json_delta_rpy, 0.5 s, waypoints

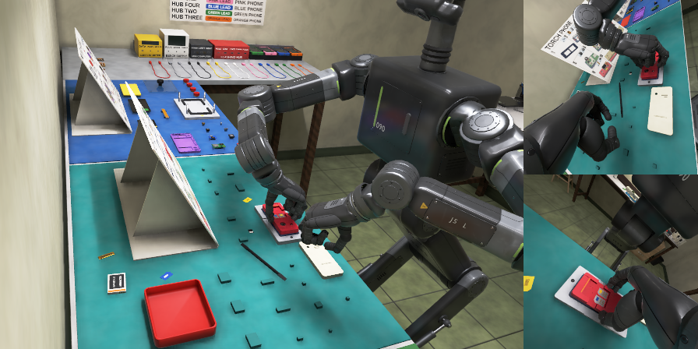R 346 -10 29, 0 0 -100, -100 0 0, 42, tips 16 18 124, 24 75 125, 6 75 125, -10 43 55, -21 41 51. L 379 217 108, 0 -1 -100, -65 76 0, 4, tips 17 -33 107, 18 -61 108, 6 -43 74, -10 -40 66, -21 -39 59. Base. Camera 815 792 634, -39 -79 -47, -92 38 12

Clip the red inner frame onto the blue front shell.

{"right": {"position": {"x": 0.3, "y": -0.3, "z": -4.6}, "grip": 0.28, "thumb": {"thumb_x": 0.9, "thumb_y": 25.7, "thumb_z": -5.9}, "index": {"index_x": -1.0, "index_y": -12.3, "index_z": -1.9}, "middle": {"middle_x": -0.1, "middle_y": -13.3, "middle_z": -3.9}, "ring": {"ring_x": -0.1, "ring_y": 0.1, "ring_z": 0.0}, "little": {"little_x": 0.2, "little_y": 0.0, "little_z": 0.0}}, "left": {"position": {"x": -0.2, "y": 0.0, "z": 0.1}, "thumb": {"thumb_x": 0.0, "thumb_y": 0.3, "thumb_z": -0.1}, "index": {"index_x": -0.6, "index_y": 0.0, "index_z": -0.1}, "middle": {"middle_x": 0.0, "middle_y": 0.0, "middle_z": 0.1}, "ring": {"ring_x": 0.0, "ring_y": -0.3, "ring_z": -0.2}, "little": {"little_x": 0.1, "little_y": -0.1, "little_z": -0.6}}}
